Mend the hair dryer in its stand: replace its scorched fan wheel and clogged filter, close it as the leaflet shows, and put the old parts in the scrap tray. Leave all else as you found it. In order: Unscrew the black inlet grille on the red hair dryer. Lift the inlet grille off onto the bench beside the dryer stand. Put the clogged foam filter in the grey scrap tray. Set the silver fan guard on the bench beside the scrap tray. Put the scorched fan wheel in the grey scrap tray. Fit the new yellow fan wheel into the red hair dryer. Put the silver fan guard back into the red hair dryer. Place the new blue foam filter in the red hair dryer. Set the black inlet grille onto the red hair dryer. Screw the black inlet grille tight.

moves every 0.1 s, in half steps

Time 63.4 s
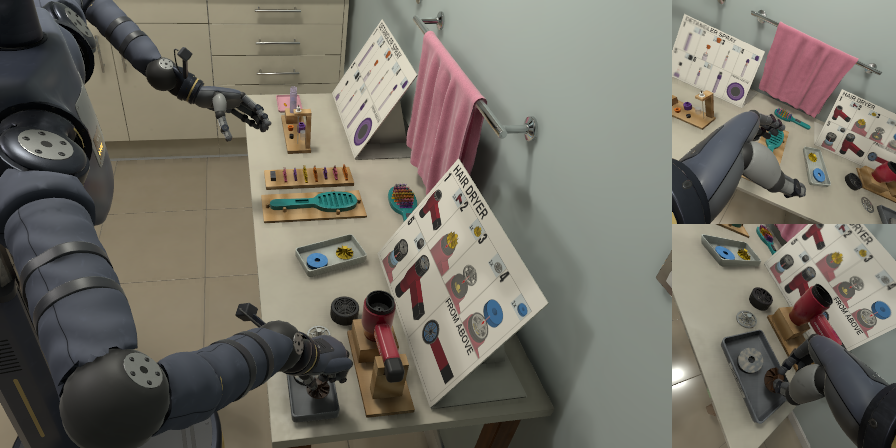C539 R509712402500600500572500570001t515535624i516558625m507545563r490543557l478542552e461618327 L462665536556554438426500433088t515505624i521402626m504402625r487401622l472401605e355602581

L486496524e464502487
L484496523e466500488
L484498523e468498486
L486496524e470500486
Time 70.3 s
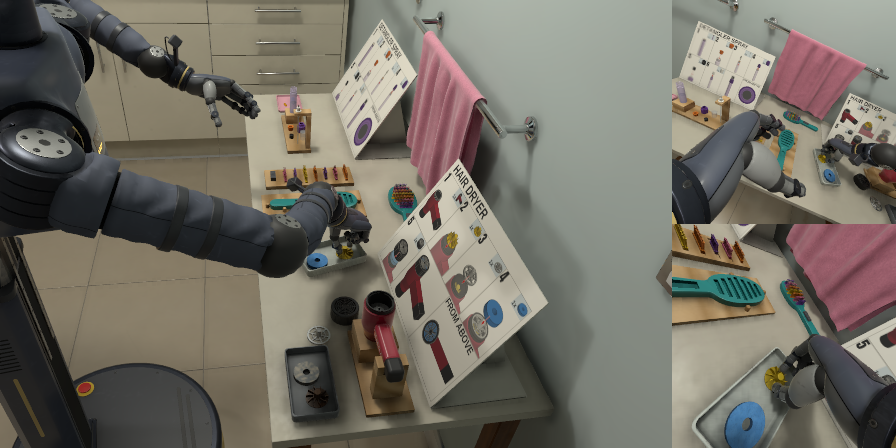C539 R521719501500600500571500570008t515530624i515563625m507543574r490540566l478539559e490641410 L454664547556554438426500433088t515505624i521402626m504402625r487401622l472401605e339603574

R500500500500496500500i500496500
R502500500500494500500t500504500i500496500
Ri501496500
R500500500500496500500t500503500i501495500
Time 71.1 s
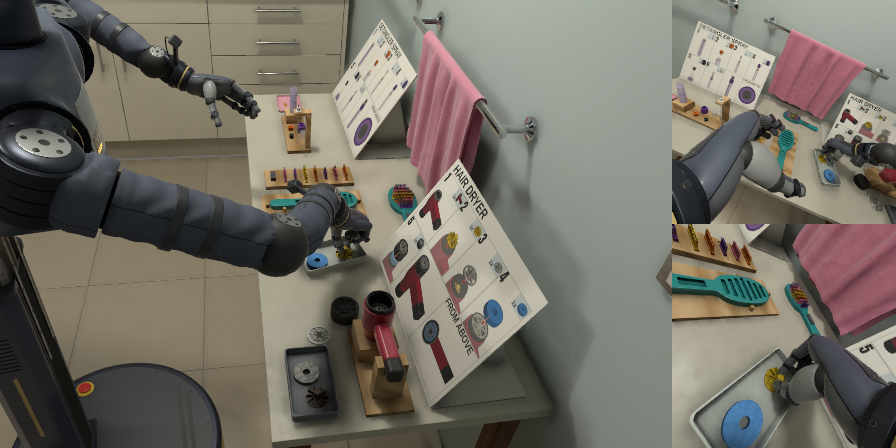C539 R522720501500600500566500575001t515535624i516557625m507543573r490540565l479539559e490640409 L454664547556554438426500433088t515505624i521402626m504402625r487401622l472401605e339603574

R500496498m500500497r500500497l501500497
R500492500500496500500i501489496m500500497r500500497
R500474500m500500497r500500497l500500498e511478496
R501454496i502489496m500500497r500500497l500500498
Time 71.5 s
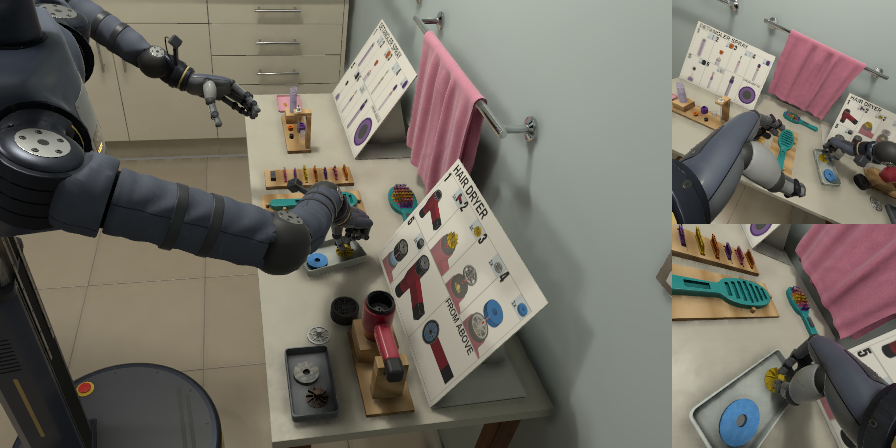C539 R522717501500600500564500577000t515535624i516557625m507543569r490540561l479540555e492638409 L454664547556554438426500433088t515505624i521402626m504402625r487401622l472401605e339603574

R504436480
R508426459500502502500m500500497r500501497l500501498
R514426435500504502500
R517432420t502511497m500500497l500501498e515452417
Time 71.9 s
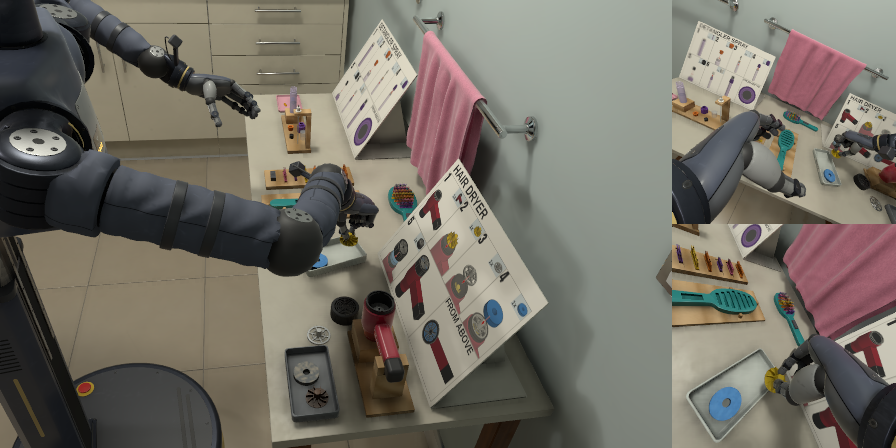C539 R523702493500600500565500576000t515535624i516557625m507543565r490541557l479540552e496629397 L454664547556554438426500433088t515505624i521402626m504402625r487401622l472401605e339603574

R518440412500502500500m500501498r499501499e508452412
R519448408500504500500e498458410
R520452404e490462409
R518456402500504502500m500501499r500502499l500501500e484464410
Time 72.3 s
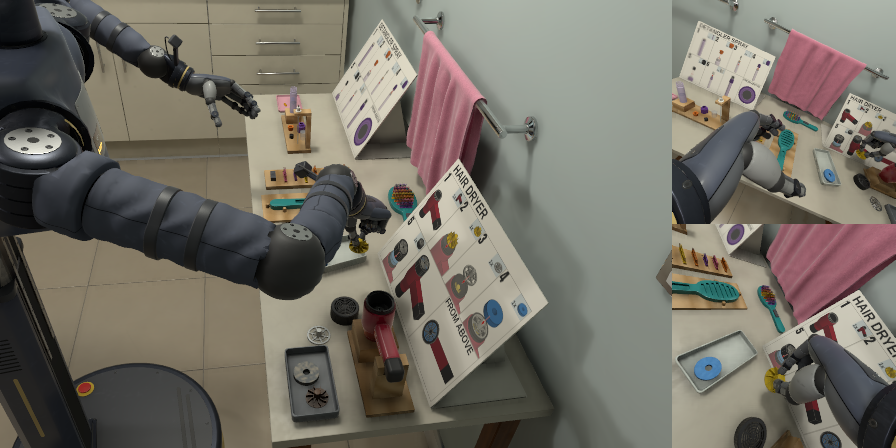C539 R528690472501600500567499575000t515535624i516557625m507544563r490541556l478541551e496620377 L454664547556554438426500433088t515505624i521402626m504402625r487401622l472401605e339602574

R518460402
R520466402500502502500
R522468402500504500500
R521474404
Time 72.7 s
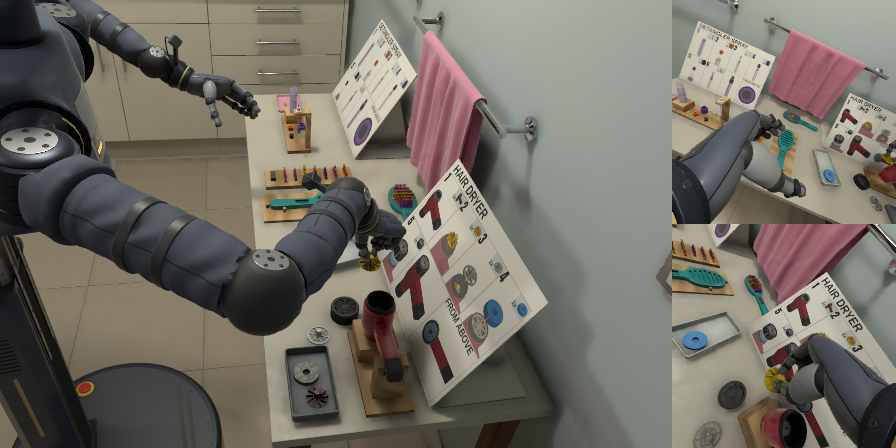C539 R532682451500600501569499573001t515535624i516557625m507545563r490543556l478542551e490614359 L454664547556554438426500433088t515505624i521402626m504402625r487401622l472401605e339603574

R518484412498502502500
R514494423500502502500e470484452
R510510443500502500500
R507520463
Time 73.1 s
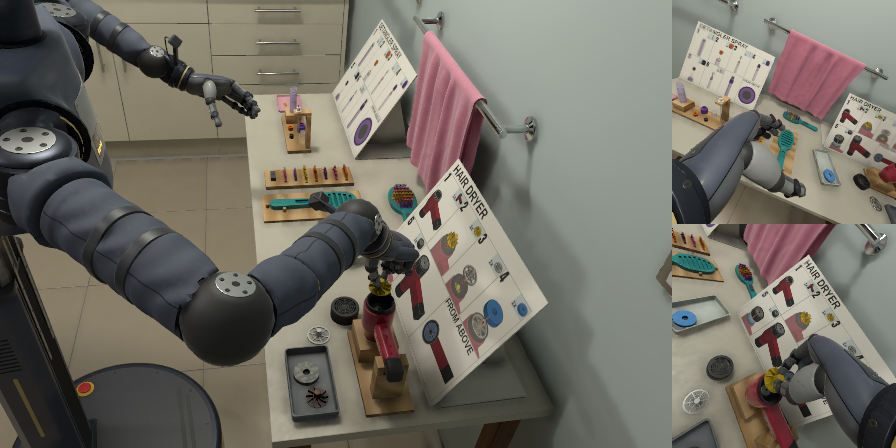C539 R535680434500600501570499572001t515535624i516557625m507545563r490543556l478542551e483611347 L454663547556554438426500433088t515505624i521402626m504402625r487401622l472401605e339602574

R503516482
hold
R500502500
hold
R500500500500500502500
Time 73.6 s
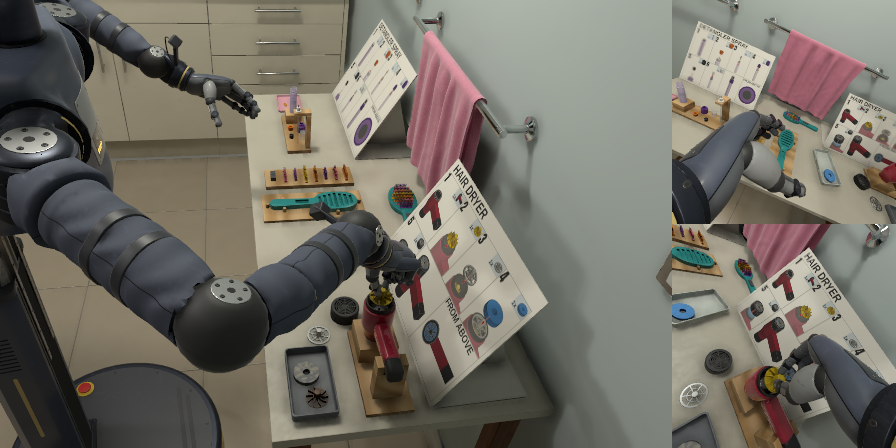C539 R536682432500600500570500572001t515535624i516557625m507545563r490543556l478542551e482612346 L454664547556554438426500433088t515505624i521402626m504402625r487401622l472401605e339602574

R502504502495500505500
R501508504490500508500
R501512504490500510500t503512496
R501512504490500510500
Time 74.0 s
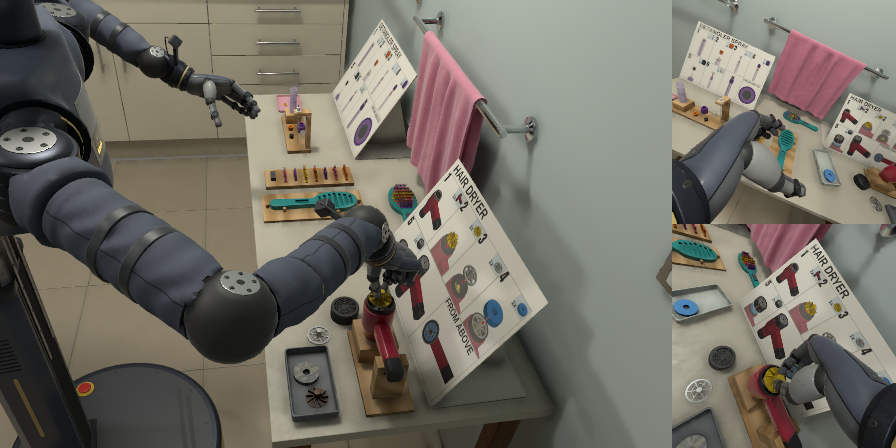C539 R536684432495600496570506571001t515535624i516557625m507545563r490543556l478542551e485612349 L454664547556554438426500433088t515505624i521402626m504402625r487401622l472401605e339602574

R502510502490500508500
R502508500
R502506502
R500504500502500498500
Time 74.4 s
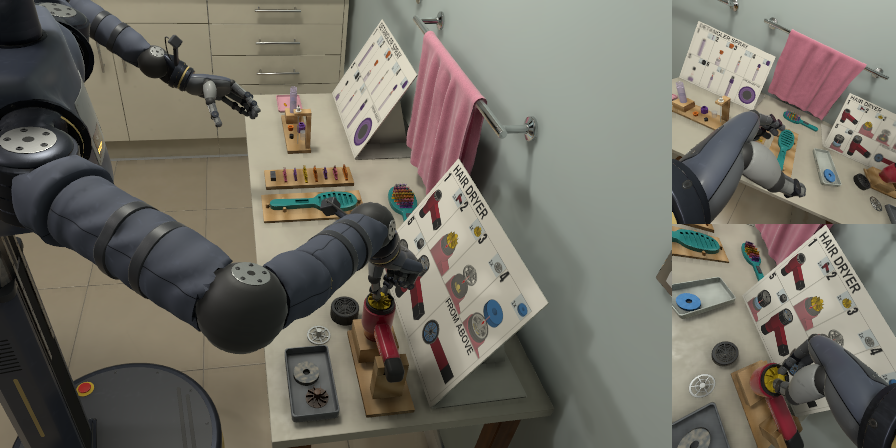C539 R536686433491599490569513571001t516536624i516557625m507545563r490543556l478542551e487612352 L454664547556554438426500433088t515505624i521402626m504402625r487401622l472401605e339602574

R498506498507502493500
R499508496510502490500
R497510495510500488500
R496510497510500490500
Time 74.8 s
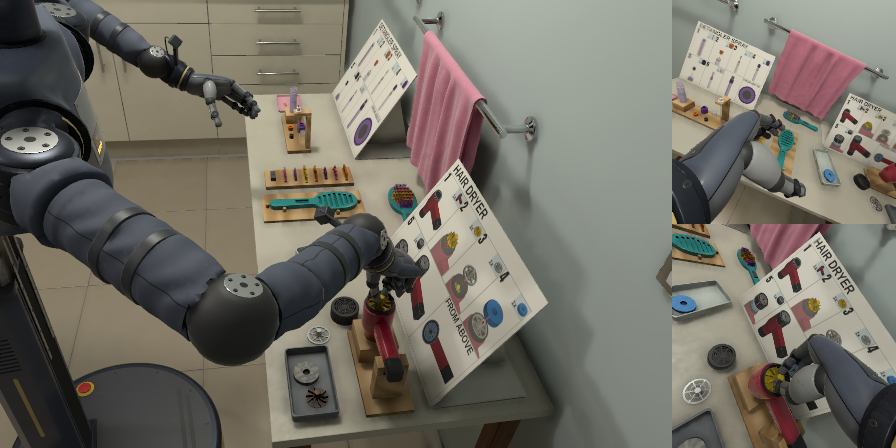C539 R536688432496600496570506571001t516536624i516557625m507545563r490543556l478542551e484614349 L454664547556554438426500433088t515505624i521402626m504402625r487401622l472401605e339602574

R496510499507500495500
R498510500
R500512500
R500512500
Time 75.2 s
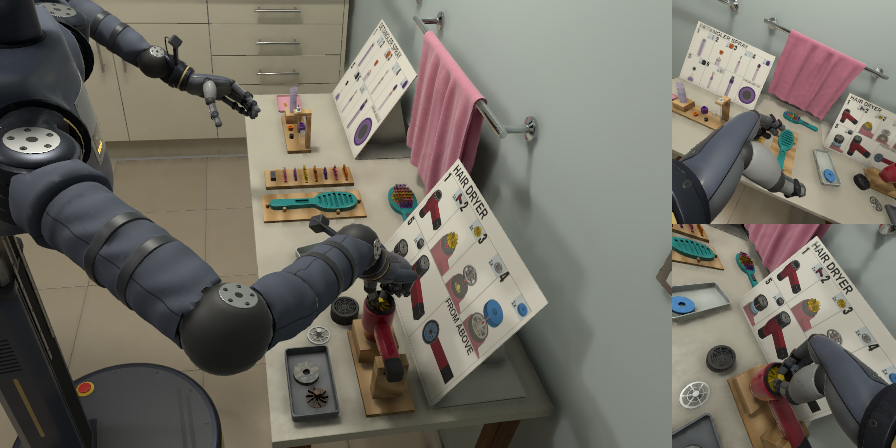C539 R536690432500600500570500571001t516536624i516557625m507545563r490543556l478542551e483615348 L454664547556554438426500433088t515505624i521402626m504402625r487401622l472401605e339602574

hold
R500508498500500500500
hold
hold
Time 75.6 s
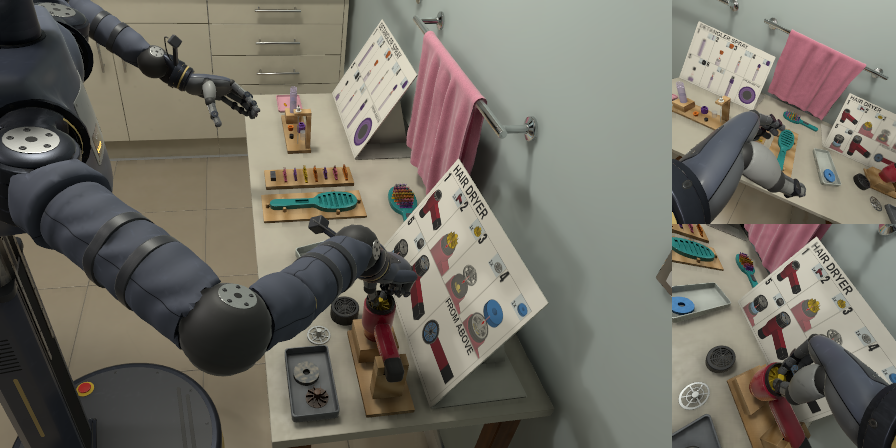C539 R536690433500600500570500571001t516535624i516557625m507545563r490543556l478542551e483616348 L454664547557554438426500433088t515505624i521402626m504402625r487401622l472401605e339602574

R498506500
R495502503
R497502504
R502502502
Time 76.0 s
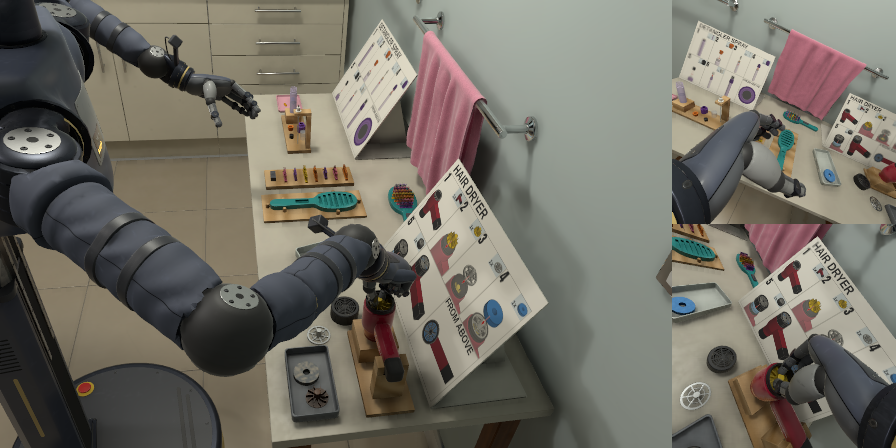C539 R535690433500600500570500571001t516536624i516557625m507545563r490543556l478542551e483616348 L454664547556554438426500433088t515505624i521402626m504402625r487401622l472401605e339602574

R504500501
R504500499
R505498497
R505500495
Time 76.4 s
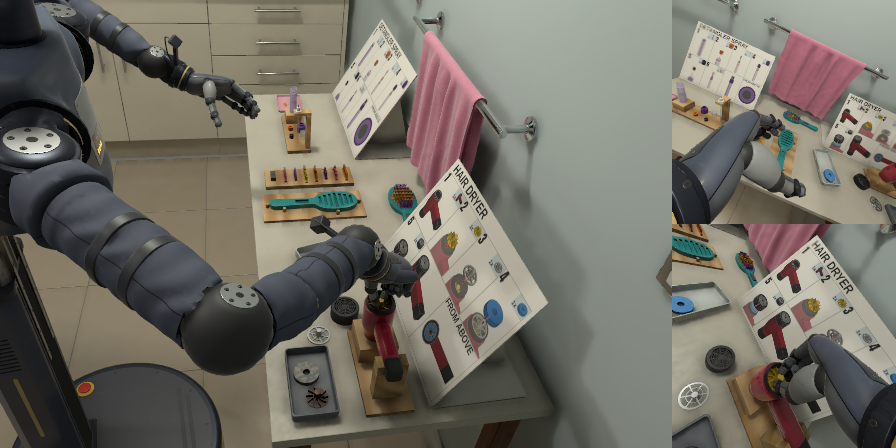C539 R536690433500600500570500571001t516536624i516557625m507545563r490543556l478542551e483616348 L454664547556554438426500433088t515505624i521402626m504402625r487401622l472401605e339602574

R503500494
R499500494
R497500495t500512496
R494500497
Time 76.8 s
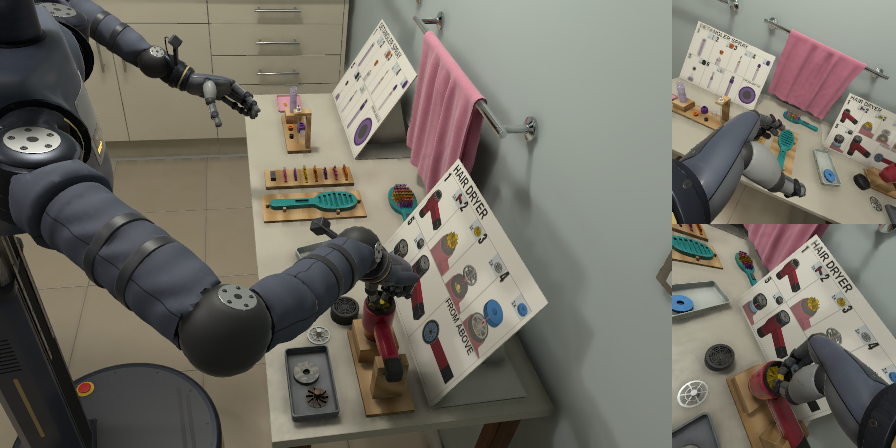C539 R536690432500600500570500571001t516536624i516557625m507545563r490543556l478542551e483616348 L454664547556554438426500433088t515505624i521402626m504402625r487401622l472401605e339602574

R494500499
R494500501
R495500503
R495500505
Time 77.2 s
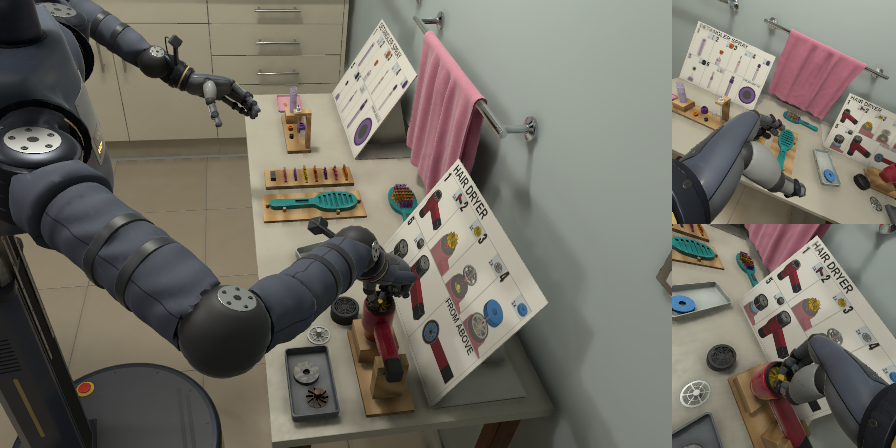C539 R535690432500600500570500571001t515536624i516557625m507545563r490543556l478542551e483616347 L454664547556554438426500433088t515505624i521402626m504402625r487401622l472401605e339602574

R497500506
R499500504
R502502500
R505504497e504494503
